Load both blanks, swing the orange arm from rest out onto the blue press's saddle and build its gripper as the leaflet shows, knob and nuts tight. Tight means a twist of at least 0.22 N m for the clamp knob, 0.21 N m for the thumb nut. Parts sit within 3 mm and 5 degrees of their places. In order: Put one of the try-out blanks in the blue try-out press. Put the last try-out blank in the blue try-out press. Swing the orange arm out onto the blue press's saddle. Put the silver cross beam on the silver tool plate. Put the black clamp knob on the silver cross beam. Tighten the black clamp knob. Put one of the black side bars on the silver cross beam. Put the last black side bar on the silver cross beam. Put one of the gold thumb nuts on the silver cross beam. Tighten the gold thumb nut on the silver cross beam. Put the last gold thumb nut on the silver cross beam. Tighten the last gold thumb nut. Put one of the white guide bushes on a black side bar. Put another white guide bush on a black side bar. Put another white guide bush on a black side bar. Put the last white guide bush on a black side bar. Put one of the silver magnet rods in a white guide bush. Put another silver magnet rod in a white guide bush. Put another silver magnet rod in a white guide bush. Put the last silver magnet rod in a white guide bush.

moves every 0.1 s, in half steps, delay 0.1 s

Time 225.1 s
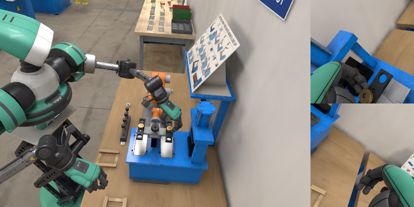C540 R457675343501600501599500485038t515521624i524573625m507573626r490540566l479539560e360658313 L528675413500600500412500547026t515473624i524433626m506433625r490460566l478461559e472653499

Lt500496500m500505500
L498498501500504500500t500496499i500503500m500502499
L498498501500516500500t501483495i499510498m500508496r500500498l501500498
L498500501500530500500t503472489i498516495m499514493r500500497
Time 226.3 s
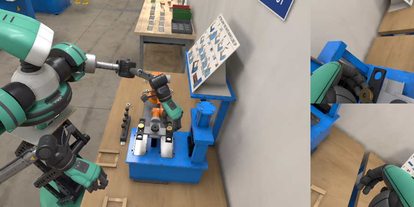C540 R457675343500600501599500485038t515521624i524573625m507573626r490540566l479539560e360658313 L528675413500600501428500570019t518469624i524434625m505437624r490460560l479461554e471653501

L499498498500528500500r500499498
L500498500498536501500t498470487r500499499l500499499
L499498498498538501500
L499498498500538500500
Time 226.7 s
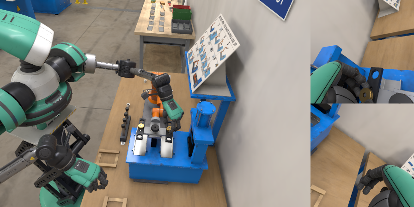C540 R457675343501600501599500485038t515521624i524573625m507573626r490540566l479539560e360658313 L528675414501600501438500579017t519468624i525434625m504438624r490459557l478460552e471653501

L499498498500536500500t494471487r499499499l500499499
L497498500500526500500
L496498498500518500500t491471486i497519493r500499499
L496498498500514500500
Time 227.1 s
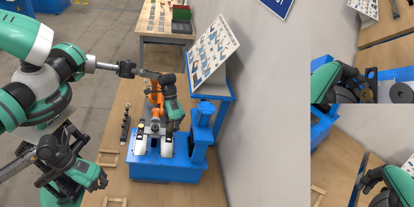C540 R457675343500600501599500485038t515521624i524573625m507573626r490540566l479539560e360658313 L528675414501600500462500592016t522468624i525434625m504440624r490458556l478458551e472653499

L498498501500496500500t490471486
hold
Lt489471486m502512494
hold
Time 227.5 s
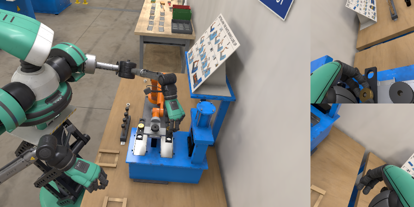C540 R457675343500600501599500485038t515521624i524573625m507573626r490540566l479539560e360658313 L528675414501600500462500593016t521468623i525434625m504439624r490457556l478458551e472653499

hold
L495494496t496482494i497511497m500507497
L492492493t499496499i499502499m499501499
L494492495498502501500t500501500i500499500m499500500
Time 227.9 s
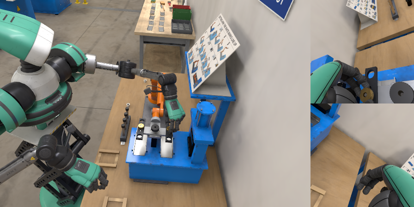C540 R457675343500600501599500485038t515521624i524573625m507573626r490540566l479539560e360658313 L528675414500600500462500592018t520469623i525434625m505439624r490457556l478458551e472653499

Li501498500m500498500
L495494496t500501499i500498500m500498500
Lt500501500i500497500m500498500
Lt498506500i500495500m501494500r500501502l500501502
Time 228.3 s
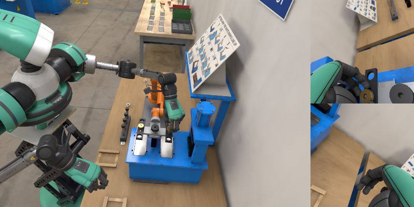C540 R457675343500600501599500485038t515521624i524573625m507573626r490540566l479539560e360658313 L528674413500600500462500593023t520472624i525432625m504436625r490457556l478458551e472653499

L501500502500498500500t496507501i499497500m501493500r500501504l500501503
L501500502500486500500t496505500m502494500r500503505l501502506
L499500498500476500500m501498500r500501506l501501504
L492500489500482500500t498500500m501500500
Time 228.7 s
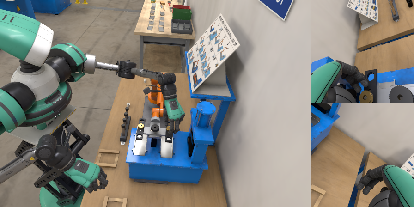C540 R457675343501600501599500485038t515521624i524573625m507573626r490540566l479539560e360658313 L528674413500600500459500591035t517478624i524428625m505429625r490459560l478459554e472653499

L487500479r500499503l500500502
L501500477r500500502
L518500484r500500502l500500502
L520500490
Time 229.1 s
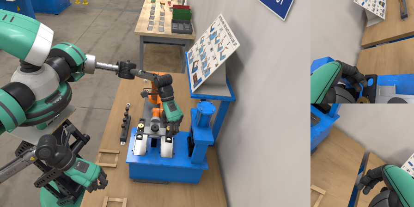C540 R457675343501600501599500485038t515521624i524573625m507573626r490540566l479539560e360658313 L527674409500600500452500587036t515479624i524428625m506429625r490459564l478460557e472653497

L518500494t498495499r500500501
Lt496492499l500501501
L507500500t494489499
L494500505t493486499l501501501
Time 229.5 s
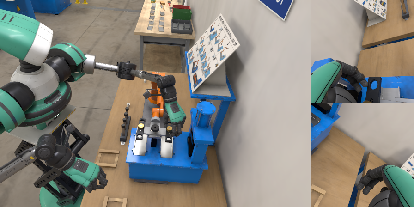C540 R457675343501600501599499485038t515521624i524573625m507573626r490540566l479539560e360658313 L529674408499600500451500587043t520486625i524428625m506429625r490460566l478460559e472653494

L484500512t492485498
L491500522t493486498
L503500528t495489498
L507500520
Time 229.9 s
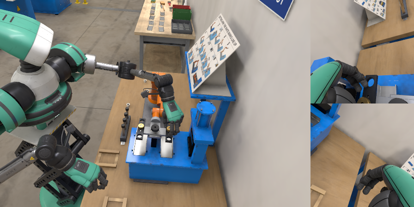C540 R457675343501600501599500485038t515521624i524573625m507573626r490540566l479539560e360658313 L526674410500600500451500587033t515476624i524428625m506429625r490460566l479461560e472654498

L506500508t498496499
Lt500499500
Lt500501500
Lt501501500i500501500
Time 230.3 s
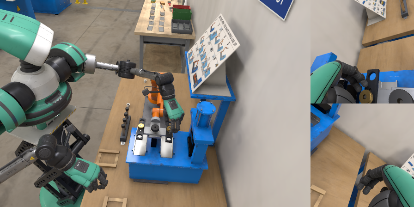C540 R457675343501600501599500485038t515521624i524573625m507573626r490540566l479539560e360658313 L528674413500600500452500587028t512472623i524428625m506429625r490460566l479461560e471654500

Lt501501500
Lt502502500
hold
Lt502503500
Lt501503501
hold
L498496501
L498488501
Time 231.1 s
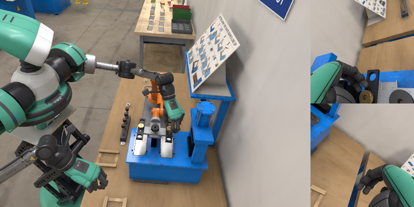C540 R457675343501600501599500485038t515521624i524573625m507573626r490540566l479539560e360658313 L528674413500600500452500588033t514477624i524429625m506429625r490460566l479461560e471654499

L500460500
L498438507
L483442537
L470462567e489488563
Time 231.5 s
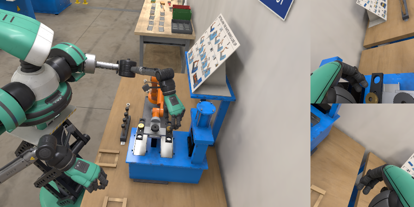C540 R457675343500600501599500485038t515521624i524573625m507573626r490540566l479539560e360658313 L527666413500600500452500588034t514477625i524429625m506429625r490460566l479461560e472651499

L469484570
L474500556
L485506531
hold
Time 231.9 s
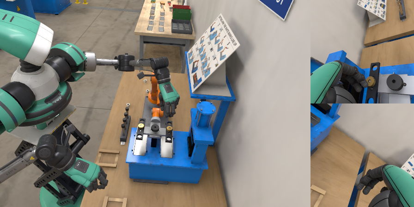C540 R457675343501600501599500485038t515521624i524573625m507573626r490540566l479539560e360658313 L521662427501600499452501587034t514477625i524429625m506429625r490460566l479461560e469650512

L499500498
hold
B499500501
B495502510
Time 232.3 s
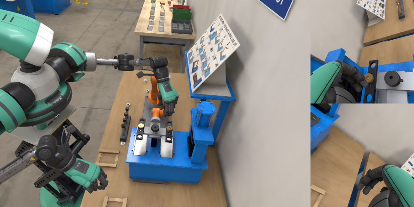C540 R457675343500600501599500485038t515521624i524573625m507573626r490540566l479539560e360658313 L521662427500600500452500588034t514477625i524429625m506429625r490460566l479461560e469650513

B486505526
B476508542
B469510554
B465511561
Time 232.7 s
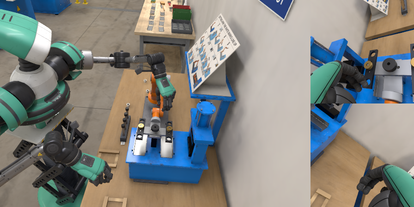C540 R460676352500600501600500492038t515521624i524573625m507573626r490540566l479539560e365658316 L517663441499600500445499584034t514477625i524429625m506429625r490460566l479461560e458650523

B465511561
B469510555
B476507543
B486504527
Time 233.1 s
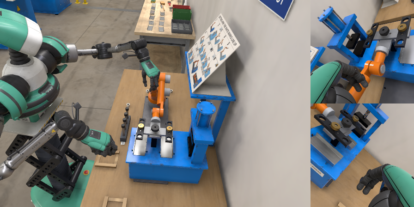C540 R459675379501600500600499510038t515521624i524573625m507573626r490540566l479539560e374658325 L500661476500600499431501573034t514477625i524429625m506429625r490460566l479461560e429650545

hold
hold
hold
L501500502
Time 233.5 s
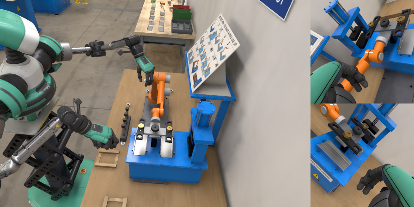C540 R460675384500600501599500514038t515521624i524573625m507573626r490540566l479539560e376658327 L496662483500600500428500570034t514477625i524429625m506429625r490460566l479461560e421650550

hold
hold
hold
hold
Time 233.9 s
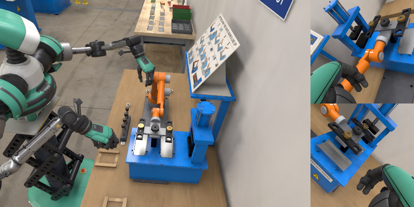C540 R460675384500600501599499514038t515521624i524573625m507573626r490540566l479539560e376658327 L496662484500600500428500570034t514477625i524429625m506429625r490460566l479461560e421650550

hold
hold
L485514531500496500500t501498500
L472528563500494500500t501493499i499503500m500502500r500500499l500500499
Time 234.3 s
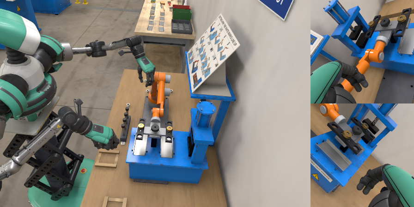C540 R460675384500600501599500514038t515521624i524573625m507573626r490540566l479539560e376658327 L496662483500600500428500570034t514477625i524429625m506429625r490460566l479461560e421650550

L466538582500492500500t500499500i500502500r499500500l500499500
L464542589500490500500i500501500l500499500
L460546591500490500500r500500501l500500501
L461546588500490500500t500501500
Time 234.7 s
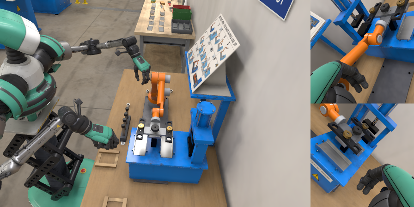C540 R460675384500600501599500514038t515521624i524573625m507573626r490540566l479539560e376658327 L490670499500600500424500565029t515475624i524431625m506431625r490460566l479461559e409653562

L463552584501490502500
L464560579501490502500
L463570572500490500500
L465580563500488500500
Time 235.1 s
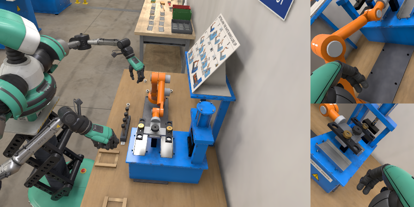C540 R460675384500600501599500514038t515521624i524573625m507573626r490540566l479539560e376658327 L481682518500600500419500559030t515476624i524431625m506431625r490460566l479461560e390649573

L467588549500488500500
L470594537500490500500
L474600529501490502500
L475602523501490502500
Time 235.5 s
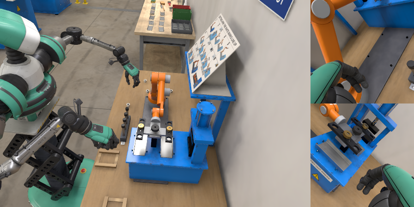C540 R460675384500600501599500514038t515521624i524573625m507573626r490540566l479539560e376658327 L474701529501600500415501552030t515476624i524431625m506431625r490460566l479461560e378642578

L475602521500490500500
L477600519500490500500
L484584512
L491564504502498499500
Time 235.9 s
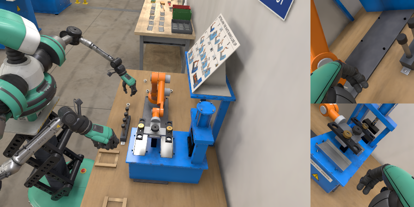C540 R460675384500600501599500514038t515521624i524573625m507573626r490540566l479539560e376658327 L469723534500600500411500545030t515476624i524431625m506431625r490460566l479461560e377643578

L497536502
hold
hold
hold
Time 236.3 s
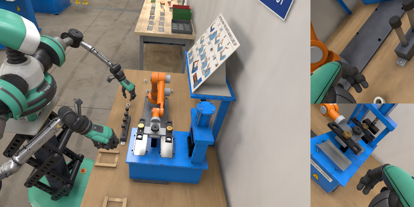C540 R460675384500600501599500514038t515521624i524573625m507573626r490540566l479539560e376658327 L468732534500600500410500545030t515476624i524431625m506431625r490460566l479461560e378647577

hold
L500522500
L498544501
L497554500
L500550500499498498500
